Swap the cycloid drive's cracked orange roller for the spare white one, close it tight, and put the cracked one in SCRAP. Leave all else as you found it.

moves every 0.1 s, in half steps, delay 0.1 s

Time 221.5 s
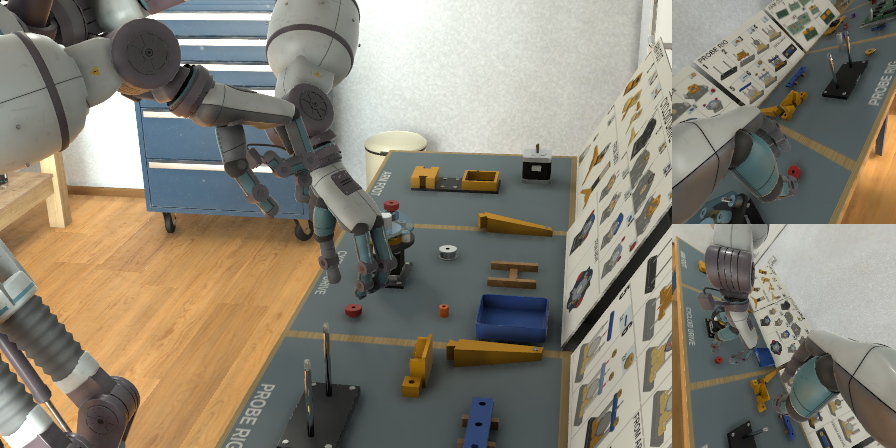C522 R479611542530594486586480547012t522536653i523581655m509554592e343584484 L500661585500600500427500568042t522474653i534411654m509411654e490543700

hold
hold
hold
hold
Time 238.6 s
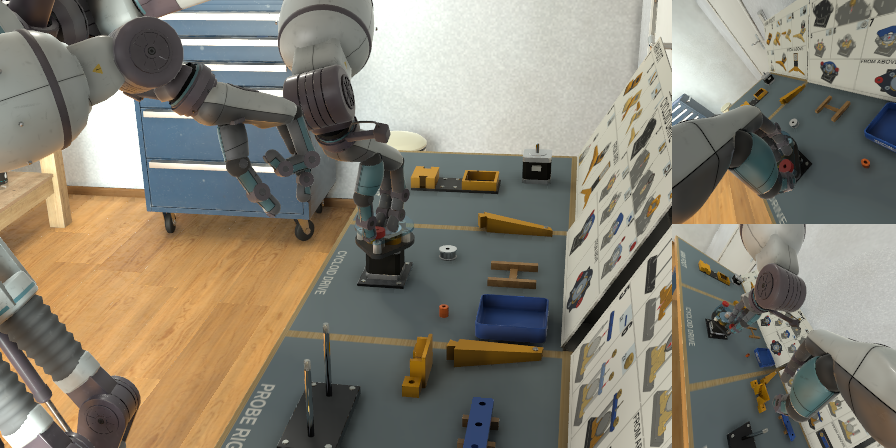C522 R480611543530594486586480547012t522536653i523581655m509554592e343583484 L511648606500600498447499415028t521467653i534419655m509418654e490547686

L497508499
L498506501501498502500i500505500m500505500
Lt501497500i499500500m500500499
L500502500500504500500t501492499i499502499m500502499
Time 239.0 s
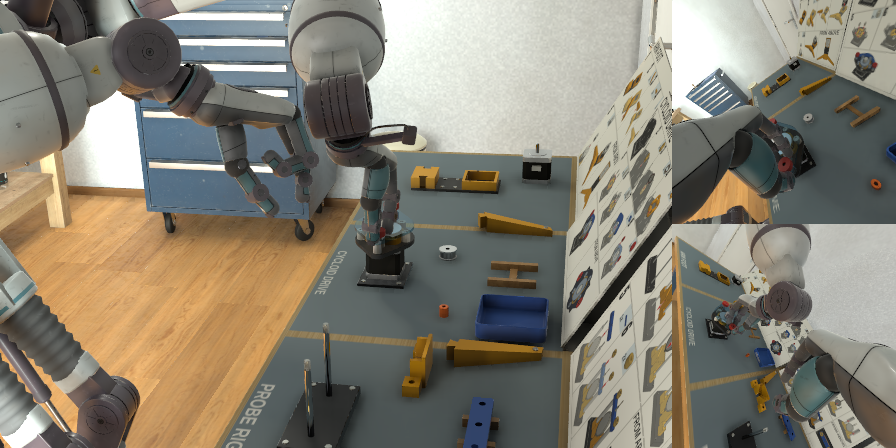C522 R479611542530594486586480547012t522536653i523581655m509554592e343583484 L511648605500600500474500403022t521466653i534424655m509424655e489549680

L499500498500508500500t501486497i499505498m500505498
L500500500500542500500t502483496i499507498m500507498e498480518
L501500502500584500500t501486496i499508498e497460542
L501498502498606501500t501486496m500507498e504474567
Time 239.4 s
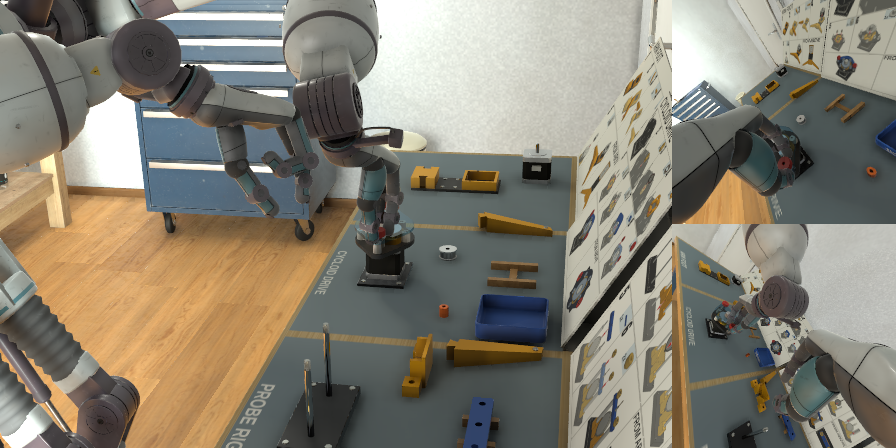C522 R479611542530594486586480547012t522536653i523581655m509554592e343583484 L511649605500600500453500412016t521461653i533424654m509425654e489548681

L501500502498610501500i499508498e514500591
L500500500498610501500
L500500500498610501500e503488608
L498500501496610500500e498492612
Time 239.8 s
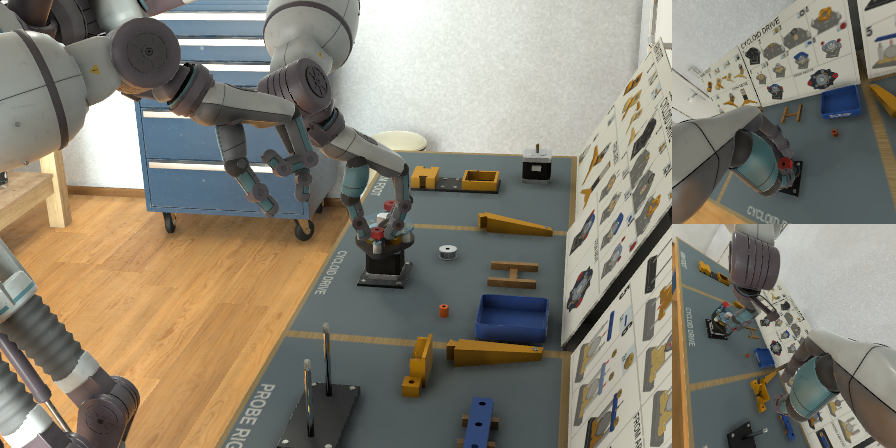C522 R479611542530594486586480547012t522536653i523581655m509554592e343583484 L511649605500600501403500475016t521462653i534425654m509425654e491545699

L498498501496608501500e495498615
L498498501496602501500e493504604
L498500501496596501500
L498498501496582501500e490498562
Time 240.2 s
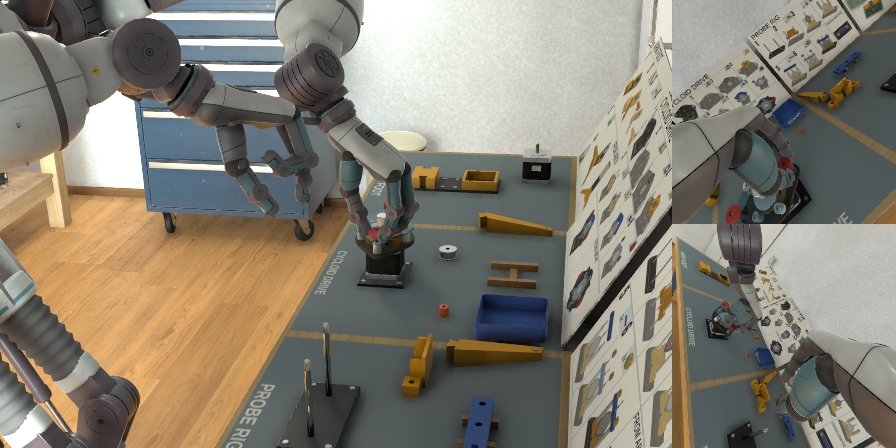C522 R479611542530594486586480547012t522536653i523581655m509554592e343583484 L511649605501600502414500552016t521462653i534425655m509425654e490543720

L498500501497564503500
L497500499497552503500
L497500499497548503500e493484509
L498500501497546503500
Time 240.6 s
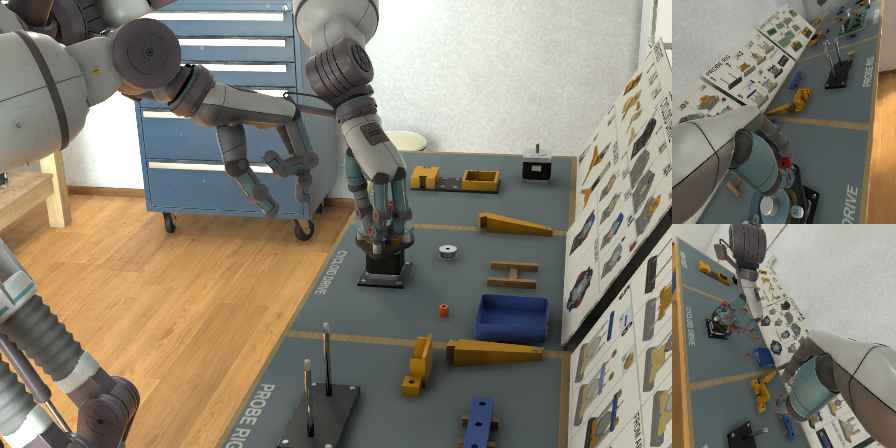C522 R479611542530594486586480547012t522536653i523581655m509554592e343583484 L511649605501600501448500585016t521461653i534425654m509425654e488541729

L498500501499544503500
L499498498499542503500e511544522
L499498498499540503500t503486496m499507496e519590544
L500498500499540503500e521610543
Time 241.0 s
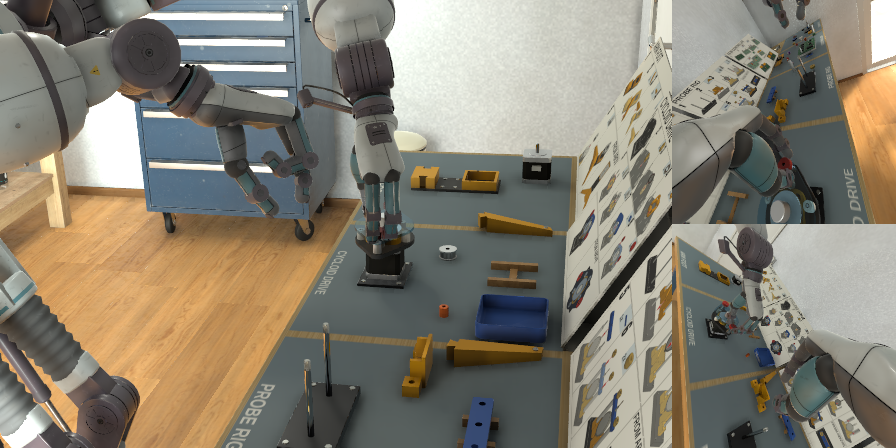C522 R479611542530594486586480547012t522536653i523581655m509554592e343583484 L511649605501600501479500598016t521462653i534426654m509425654e488543731

Re503504501 L500498500499542503500
L500498500500550500500
L499498498500560500500
L499498498501564502500
